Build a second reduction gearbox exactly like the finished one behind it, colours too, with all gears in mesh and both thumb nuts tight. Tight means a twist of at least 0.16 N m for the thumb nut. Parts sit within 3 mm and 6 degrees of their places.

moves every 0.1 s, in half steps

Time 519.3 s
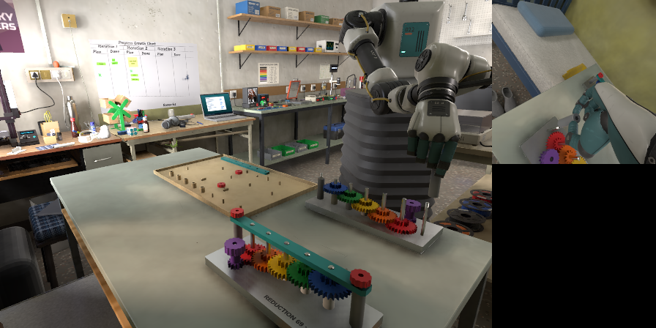C518 R586554381499600501455500411005t516532607i518559608m506545563r490543557l478542551e606527480

hold
Rt501501499
hold
hold
hold
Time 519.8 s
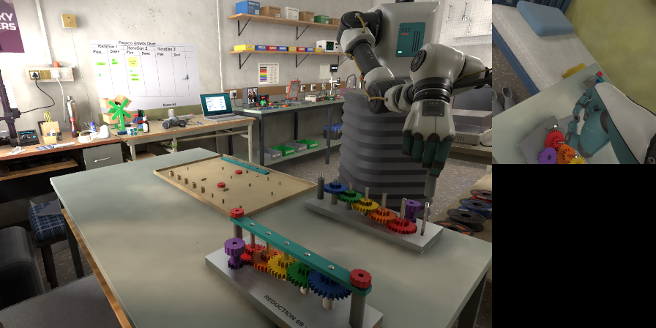C518 R585554381500600501455500411005t517532607i518559608m506545563r490543557l478542551e606526480

hold
hold
hold
R505498502
R507502501501500502500
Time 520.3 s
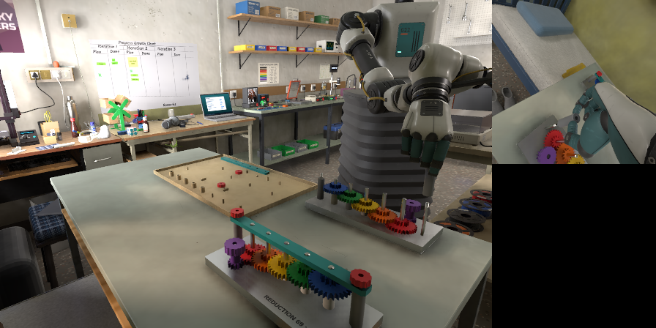C518 R585554382500600501455500411005t517532607i518559608m506545563r490543557l478542551e606526480

R508506503
R506508504500500504500
R504506505
R504504505
hold
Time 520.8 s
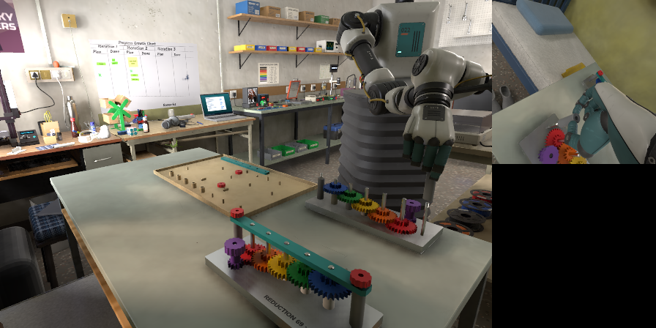C518 R586557382498600501455500411005t517532607i518559608m506545563r490543557l478542551e607527481

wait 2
R503498501
hold
R503498501
R503498501
R503500501
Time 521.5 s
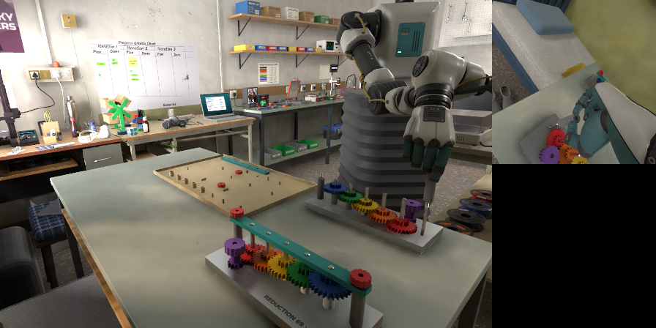C518 R586557382498600501455500411005t517532607i518559608m506545563r490543557l478542551e607527481

R501500502
R501502502
R501502502
R501504502
R501506502
